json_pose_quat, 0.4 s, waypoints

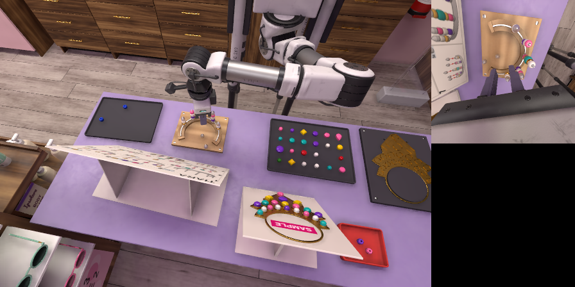R 550 -210 112, -1 0 -100, -94 -34 1, 25. Base. Camera 975 -77 714, -48 -10 -87, -19 98 -1
{"arm": {"position": [0.550, -0.210, 0.112], "rotation": [0.003, 0.817, -0.576, -0.001], "gripper": 0.025}, "base": [0.000, 0.000, 0.000]}

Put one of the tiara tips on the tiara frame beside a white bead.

{"arm": {"position": [0.603, -0.192, 0.056], "rotation": [0.001, 0.927, -0.374, 0.002]}}
